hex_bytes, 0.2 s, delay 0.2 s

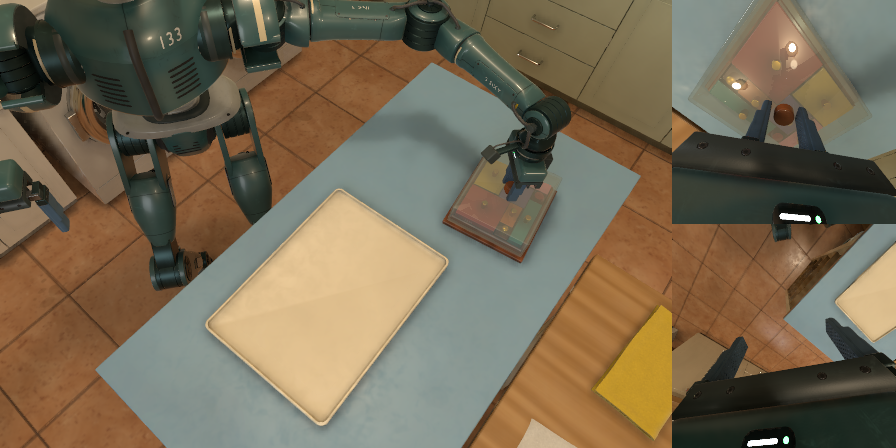R -445 608 355, 0 100 0, 97 0 25, 110. L 372 856 609, 0 100 0, -1 0 100, 35. Base. Camera 1737, 0 86 52, 100 -1 0

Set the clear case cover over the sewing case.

8008008008008008000007FF80076780080080074D800800800
